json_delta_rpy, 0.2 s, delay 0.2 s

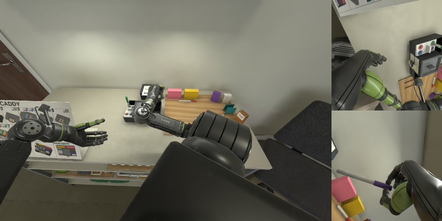R 368 -524 191, -22 -87 -43, 58 -48 66, 2, tips 17 34 106, 18 58 108, 7 44 67, -10 41 59, -22 41 54. L 464 -177 178, -46 -85 -24, -28 -12 95, 96, tips 15 12 123, 21 -106 124, 4 -106 125, -13 -107 122, -28 -104 102. Base. Head -58 47. Camera 65 -70 621, 36 -58 -73, -85 -53 0

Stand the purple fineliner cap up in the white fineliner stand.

{"right": {"position": {"x": 41.8, "y": 21.4, "z": 17.1}, "rotation": {"roll": 1.5, "pitch": 10.3, "yaw": -1.1}, "grip": 0.00, "index": {"index_x": 0.2, "index_y": -1.0, "index_z": 0.0}}}
